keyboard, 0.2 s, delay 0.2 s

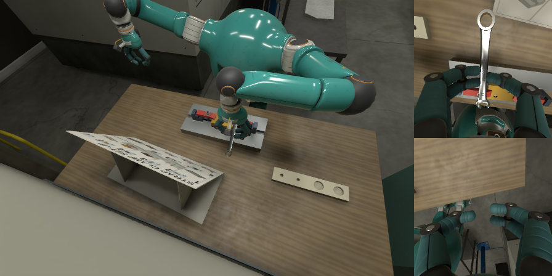R -343 497 732, 0 100 0, -86 0 51, 22, tips 0 -21 129, 12 19 130, -12 19 131. L 42 547 359, 6 100 -1, -96 6 28, 7, tips 0 13 130, 12 -11 130, -12 -11 131. Base. Camera 660, -8 84 54, 100 9 0

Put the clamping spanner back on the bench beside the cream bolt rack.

L> d11 f13 s4 q4 x7
